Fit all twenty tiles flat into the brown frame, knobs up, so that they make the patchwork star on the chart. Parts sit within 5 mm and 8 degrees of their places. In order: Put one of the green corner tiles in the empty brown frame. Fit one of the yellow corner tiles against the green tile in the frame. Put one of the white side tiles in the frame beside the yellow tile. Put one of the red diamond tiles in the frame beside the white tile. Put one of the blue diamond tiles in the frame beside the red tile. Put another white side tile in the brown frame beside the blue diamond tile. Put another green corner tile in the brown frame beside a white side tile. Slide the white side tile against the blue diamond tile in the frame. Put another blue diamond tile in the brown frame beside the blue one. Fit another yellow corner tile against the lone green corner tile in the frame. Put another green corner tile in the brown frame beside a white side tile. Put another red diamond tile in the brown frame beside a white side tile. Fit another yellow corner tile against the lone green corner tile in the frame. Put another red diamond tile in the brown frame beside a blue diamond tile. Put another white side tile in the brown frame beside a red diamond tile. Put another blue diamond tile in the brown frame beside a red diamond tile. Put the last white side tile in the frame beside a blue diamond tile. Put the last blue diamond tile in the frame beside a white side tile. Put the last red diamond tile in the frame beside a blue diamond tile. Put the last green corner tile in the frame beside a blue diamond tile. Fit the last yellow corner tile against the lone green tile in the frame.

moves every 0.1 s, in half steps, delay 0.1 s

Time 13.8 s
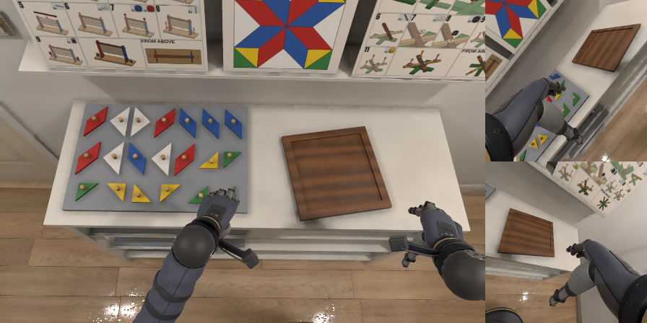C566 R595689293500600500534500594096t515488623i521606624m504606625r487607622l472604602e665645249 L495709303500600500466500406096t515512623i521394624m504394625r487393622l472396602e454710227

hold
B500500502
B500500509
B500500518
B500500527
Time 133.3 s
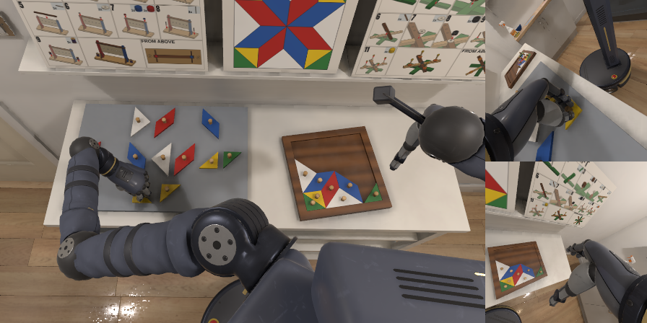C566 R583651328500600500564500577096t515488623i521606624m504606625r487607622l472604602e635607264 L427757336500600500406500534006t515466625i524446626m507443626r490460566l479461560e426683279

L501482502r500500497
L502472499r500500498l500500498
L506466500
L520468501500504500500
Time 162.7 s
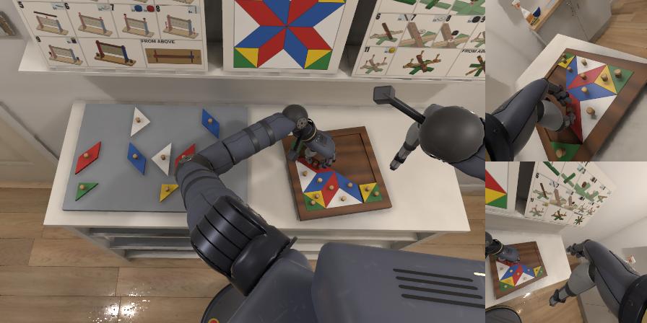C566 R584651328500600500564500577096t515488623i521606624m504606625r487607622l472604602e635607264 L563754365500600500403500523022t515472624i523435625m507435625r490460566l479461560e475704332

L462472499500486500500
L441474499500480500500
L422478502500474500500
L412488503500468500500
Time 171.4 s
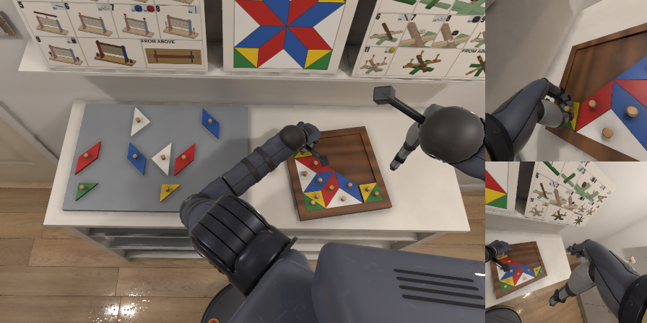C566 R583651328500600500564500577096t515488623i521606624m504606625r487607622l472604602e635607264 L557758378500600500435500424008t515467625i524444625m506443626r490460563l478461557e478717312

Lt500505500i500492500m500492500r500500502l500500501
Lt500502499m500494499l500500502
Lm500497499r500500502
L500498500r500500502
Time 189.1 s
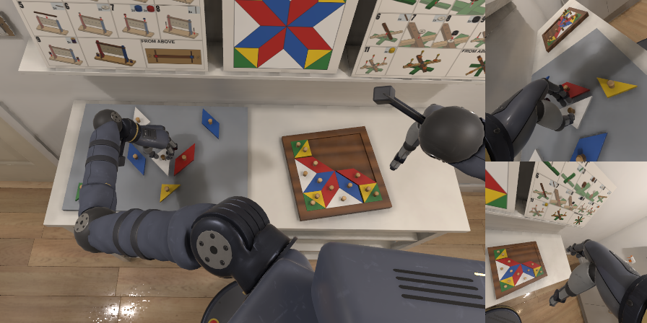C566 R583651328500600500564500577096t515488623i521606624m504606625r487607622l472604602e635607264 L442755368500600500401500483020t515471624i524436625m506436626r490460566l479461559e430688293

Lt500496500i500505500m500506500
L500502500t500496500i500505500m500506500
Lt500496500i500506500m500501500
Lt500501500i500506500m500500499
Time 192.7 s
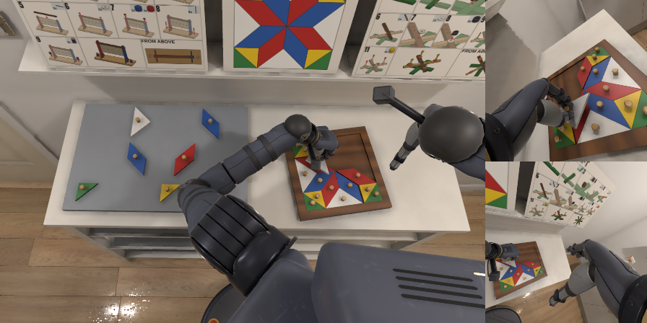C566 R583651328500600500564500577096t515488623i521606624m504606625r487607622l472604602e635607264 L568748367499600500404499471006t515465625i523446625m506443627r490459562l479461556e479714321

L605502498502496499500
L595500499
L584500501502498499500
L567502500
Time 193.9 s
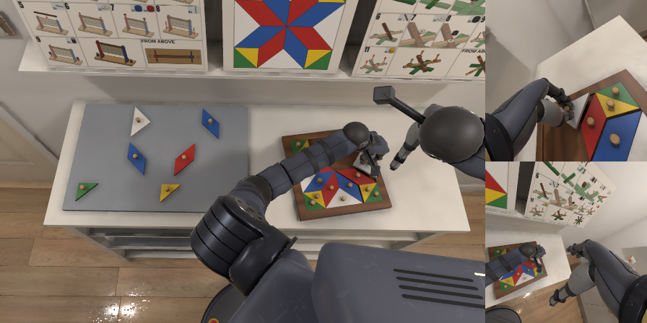C566 R583651328500600500564500577096t515488623i521606624m504606625r487607622l472604602e635607264 L604754367499600500406499467006t515465625i523446625m506443627r490459562l479461556e511714323

hold
L498500501
hold
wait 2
L500502500500508500500
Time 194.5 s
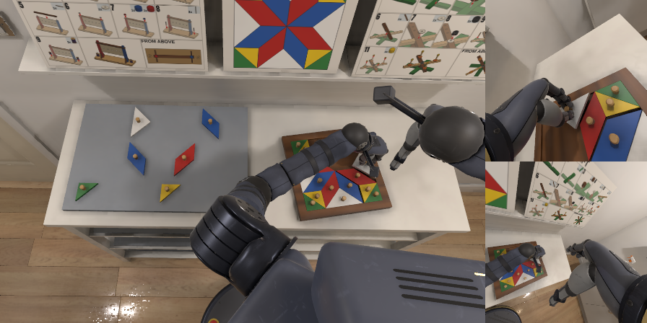C566 R584651328500600500564500577096t515488623i521606624m504606625r487607622l472604602e635607264 L603755367500600500405500467006t515465625i523446625m506443627r490459562l479461556e511714323

L500502503500514500500
L500504506
L500508503
L502510499499502498500
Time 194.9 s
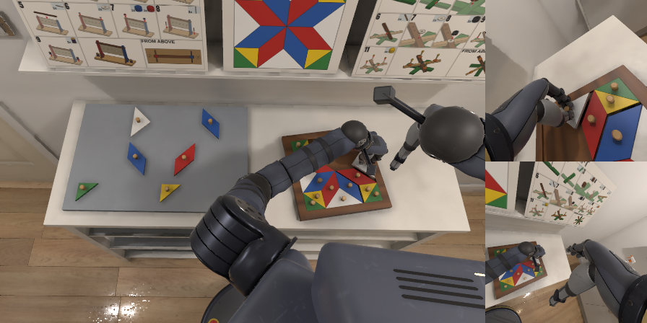C566 R584651328500600500564500577096t515488623i521606624m504606625r487607622l472604602e635607264 L603755368500600500404500473006t515465625i523446625m506443627r490459562l479461556e511713324

L503510497
L505506493
L508504491
L509502489
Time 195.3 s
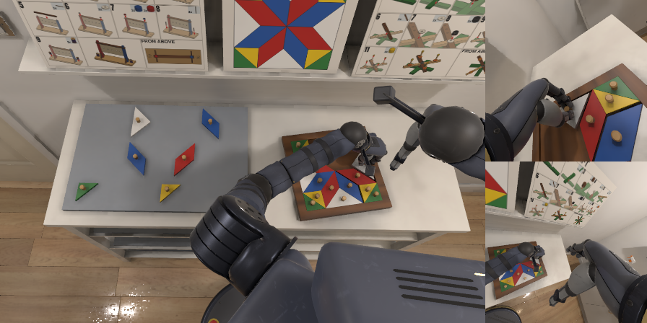C566 R584651328500600500564500577096t515488623i521606624m504606625r487607622l472604602e635607264 L604757367500600499403500474006t515465625i523446625m506443627r490459562l479461556e511713324

L506502489
hold
Lt499496499i500501500
Lt500499500i500501500m500501500
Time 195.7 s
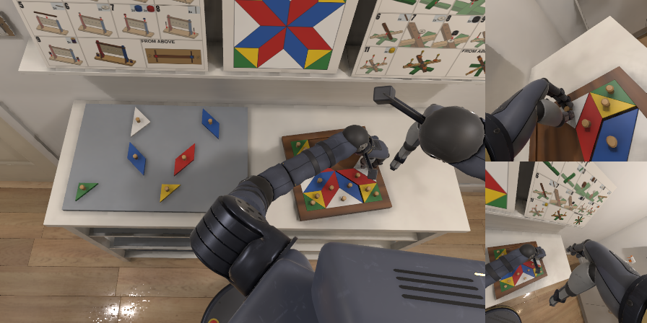C566 R584651328500600500564500577096t515488623i521606624m504606625r487607622l472604602e635607264 L605758365500600500403500474006t516465625i523446625m506443626r490459562l479461556e512714323

Lt500501500i500499500m500499500
L497500500t500502500i500497500m500497500
Lt500503500i500496500m500496500
Lt500504500i500495500m500496500
L500500500t500505499i500491500m500493499r500500502l500500501
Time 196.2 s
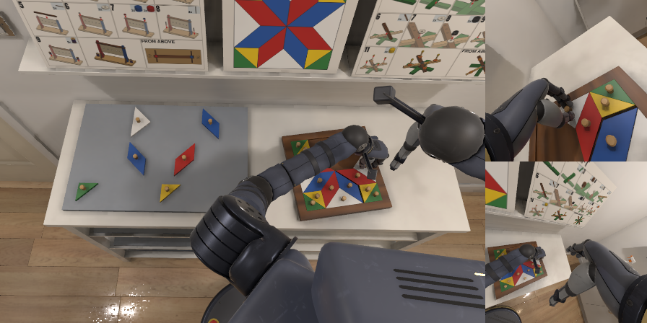C566 R584651328500600500564500577096t515488623i521606624m504606625r487607622l472604602e635607264 L605758365500600500403500474012t515468625i523443625m506440627r490459562l479461556e512714323

Lm500495499l500500502
Lt500502499m500497499
Lr500500502l500500502
hold
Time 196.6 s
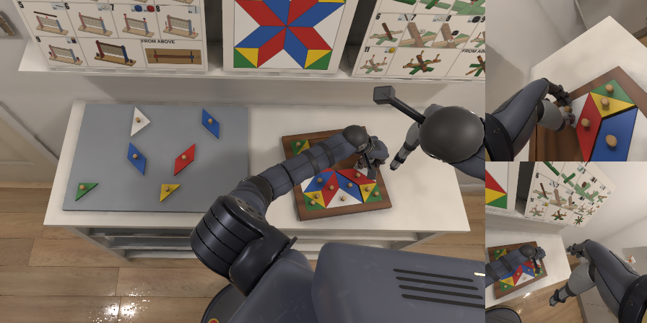C566 R584651328500600500564500577096t515488623i521606624m504606625r487607622l472604602e635607264 L605758365500600500403500474022t515472624i523435625m506434625r490459565l479461559e512714323

L500498500r500501501
L500492500
L500484500
L497476500
L490472501
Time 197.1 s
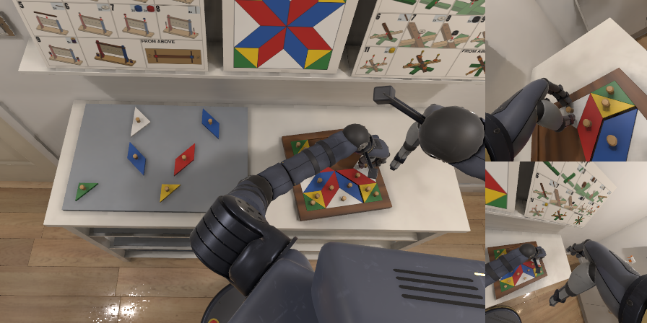C566 R584651328500600500564500577096t515488623i521606624m504606625r487607622l472604602e635607264 L605755365500600500403500474023t515472624i523435625m506434625r490460566l479461559e512714323

L476472503500498500500
L459476502
L438478502500496500500
L416480502500494500500
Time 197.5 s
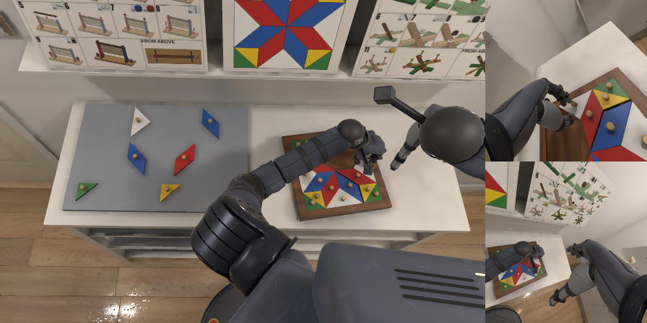C566 R584651328500600500564500577096t515488623i521606624m504606625r487607622l472604602e635607264 L600750365500600500404500473023t515472624i523435625m506434625r490460566l479461559e507714324

L408488501500494500500
L404496500498496501500e418504482
L399498501498496501500
L397498501500494500500
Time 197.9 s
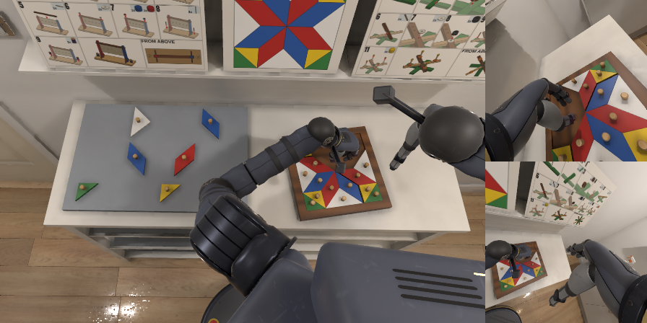C566 R583651328500600500564500577096t515488623i521606624m504606625r487607622l472604602e635607264 L577747366501600500405500469023t515472624i523435625m506434625r490460566l479461559e489715321

L392498502500494500500
L389500501498494501500
L392502502498494501500
L395502499
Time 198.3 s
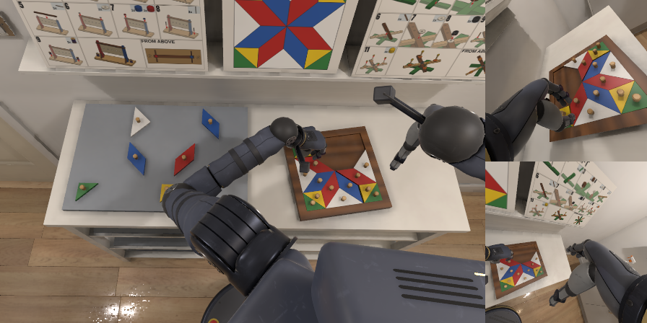C566 R583651328500600500564500577096t515488623i521606624m504606625r487607622l472604602e635607264 L553747366501600500407501464023t515472624i523435625m506434625r490460566l479461559e467712316

L395504499500496500500t500499500e420466461
L394504500500494503500
L392504502500494503500
L392502504500494500500
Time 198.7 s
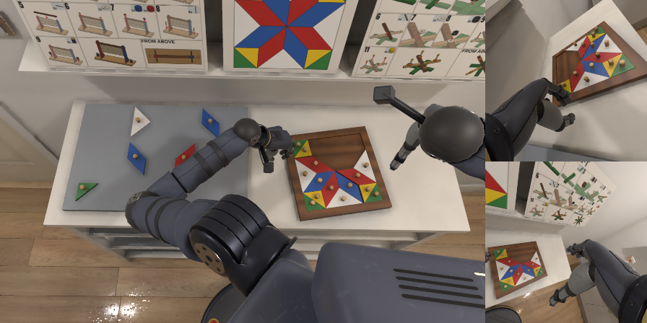C566 R584651328500600500564500577096t515488623i521606624m504606625r487607622l472604602e635607264 L529748366500600500408500461022t516471624i523435625m506434625r490460566l479461559e449704308

L395502505500494500500
L398502502498494501500e458470452
L401502499498494501500
L402502501498494501500
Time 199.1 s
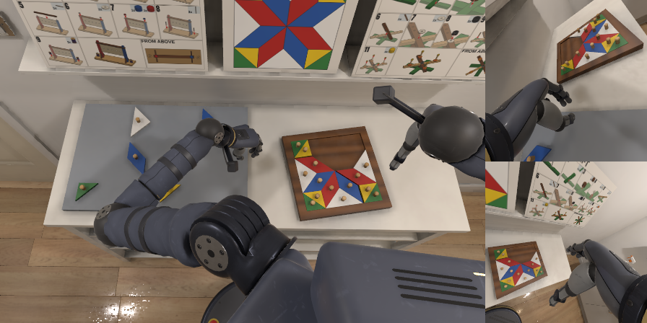C566 R583651328500600500564500577096t515488623i521606624m504606625r487607622l472604602e635607264 L506748367501600500410501456022t516471624i523435625m506434625r490460566l479461559e436695298

L398498502501494502500
L395498502501494502500
L394500500498494501500
L395502499498494501500
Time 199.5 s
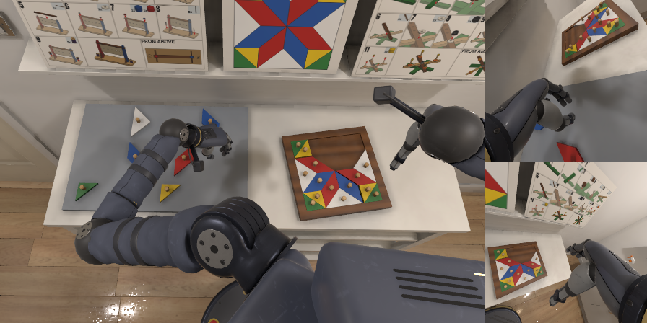C566 R583651328500600500564500577096t515488623i521606624m504606625r487607622l472604602e635607264 L483748367500600500412501452022t516471624i523435625m506434625r490460566l479461559e430689287

L397504501
L395506502500496500500
L392502502500494500500
L392500499498494501500
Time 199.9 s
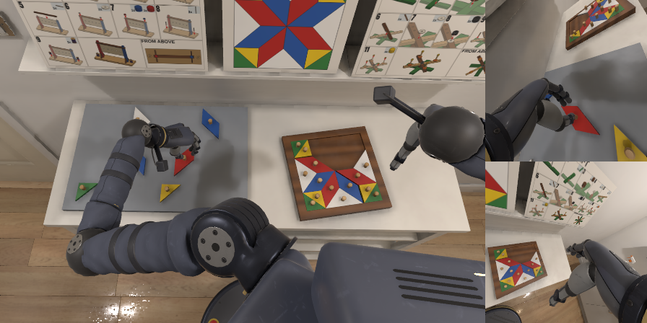C566 R583651328500600500564500577096t515488623i521606624m504606625r487607622l472604602e635607264 L462748367501600500414501449022t516471624i523435625m506434625r490460566l479461559e428687281

L391500497498494501500
L394498498500494503500
L405502501500494503500
L417508506500496500500
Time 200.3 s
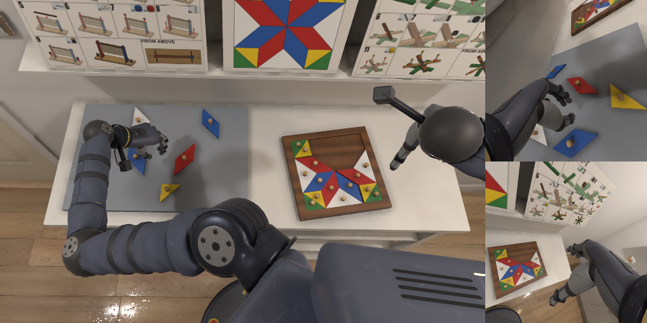C566 R583651328500600500564500577096t515488623i521606624m504606625r487607622l472604602e635607264 L435748367500600500417500445022t516471624i523435625m506434625r490460566l479461559e427685281

L436510506500496500500
L453510501
L472508501
L486508499
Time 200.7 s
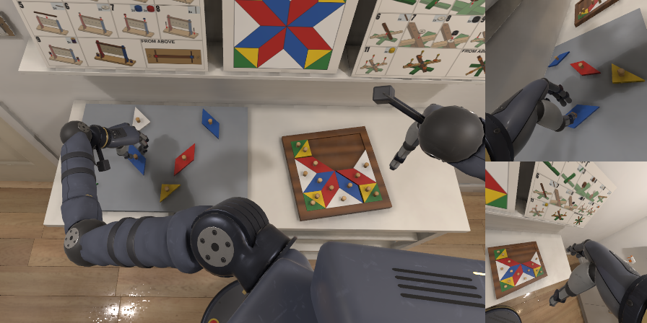C566 R583651328500600500564500577096t515488623i521606624m504606625r487607622l472604602e635607264 L422750368501600500418501443022t516471624i523435625m506434625r490460566l479461559e427685285

L493506498
L497504500
hold
hold
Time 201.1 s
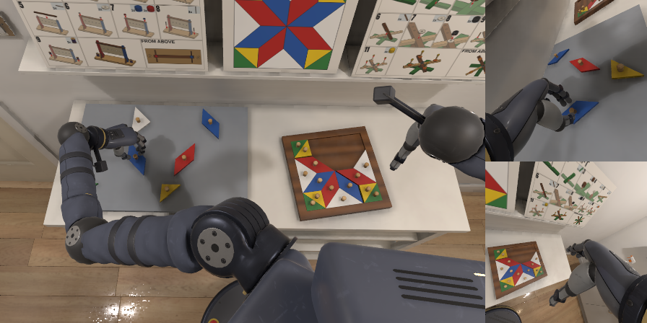C566 R583651328500600500564500577096t515488623i521606624m504606625r487607622l472604602e635607264 L421752368500600500418500443022t516471624i523435625m506434625r490460566l479461559e427685287

hold
L499512498
L497524500t499497500i500503500m500504500
L498526501t499496500i500504500m500505500
L501520502i500504500m500505500
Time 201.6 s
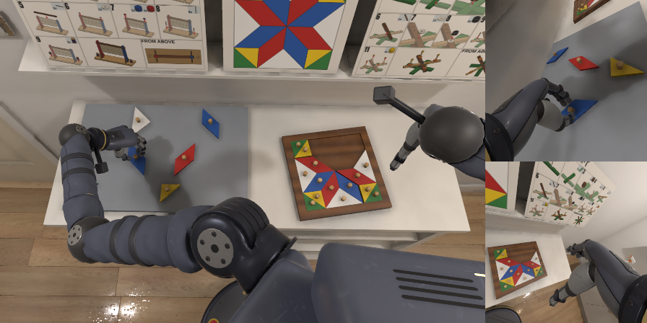C566 R583651328500600500564500577096t515488623i521606624m504606625r487607622l472604602e635607264 L420754368500600500418500443020t515471624i523436625m506435625r490460566l479461559e428686288

L503510500t500497500i500504500m500505500
Lt500497500i500504500m500505500
Lt500497500i500504500m500505500
Lt500496500i500505500m500506500
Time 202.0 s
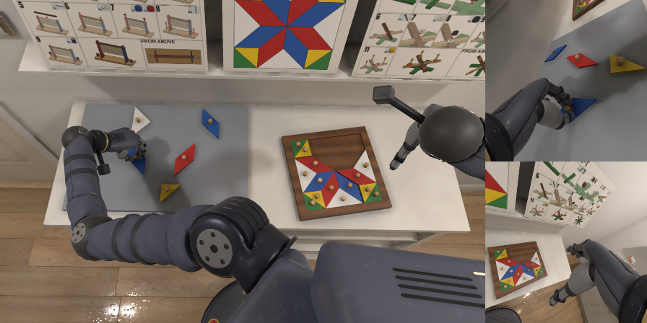C566 R583651328500600500564500577096t515488623i521606624m504606625r487607622l472604602e635607264 L421757368500600500418500443010t515466624i523441625m506442626r490460566l479461559e429687289

Lt500501500i500505500m500500499
Li500505500
Lt500495499i500501500m500504499
L499492498r500500499l500500499
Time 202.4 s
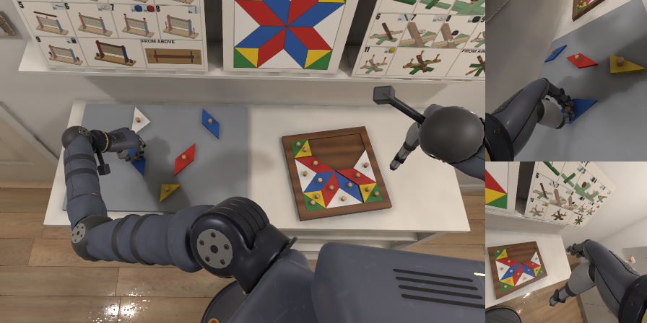C566 R583651328500600500564500577096t515488623i521606624m504606625r487607622l472604602e635607264 L421757368500600500418500443008t515467625i524446626m507443625r490460566l479461559e429687289

L500482500i500499499m500504499r500499498l500500498
L503474500t500496499e491484492
L507468499500498500500r500499498
L519468497l501500499
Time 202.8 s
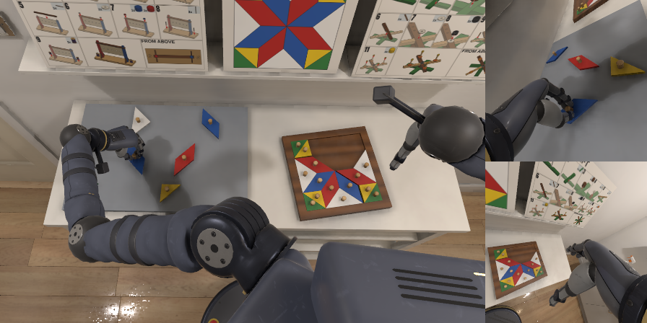C566 R583651328500600500564500577096t515488623i521606624m504606625r487607622l472604602e635607264 L421754368500600500418500443007t515466625i524445625m507444626r490459564l478461558e428686287

L536474498
L558486502500498500500
L576496505500496500500
L593498506500496500500
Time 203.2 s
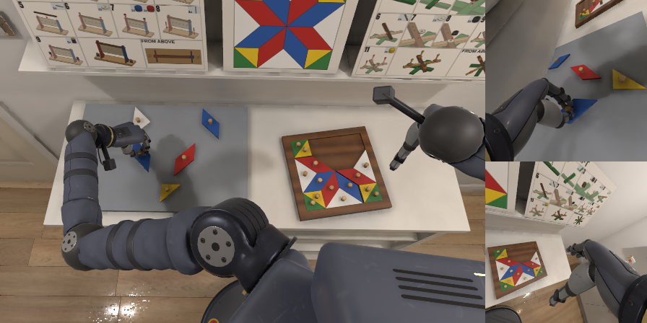C566 R583651328500600500564500577096t515488623i521606624m504606625r487607622l472604602e635607264 L429748368500600500419500442007t515466625i524445625m507444626r490459563l479461557e427684283

L604500507502496499500
L611498508502496499500e503506497
L613498507500496500500
L610496507500496500500
